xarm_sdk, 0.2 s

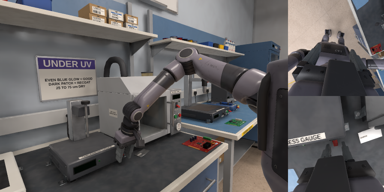R 476 -460 38, 24 -24 -94, -71 -70 -1, 36. L 280 -2 505, 0 0 -100, 0 -100 0, 94. Camera 368 177 365, 3 -99 -12, -100 -2 -3
right.set_servo_cartesian([475.9, -460.3, 38.2, -179.6, -19.9, -45.6])
right.set_gripper_position(329)
left.set_servo_cartesian([279.8, -2.2, 504.8, 179.9, -0.1, 0.1])
left.set_gripper_position(850)

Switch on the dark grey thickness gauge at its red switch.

right.set_servo_cartesian([476.0, -460.6, 38.1, -179.5, -20.0, -45.5])
right.set_gripper_position(94)
left.set_servo_cartesian([279.7, -2.1, 504.8, 179.8, -0.1, 0.1])
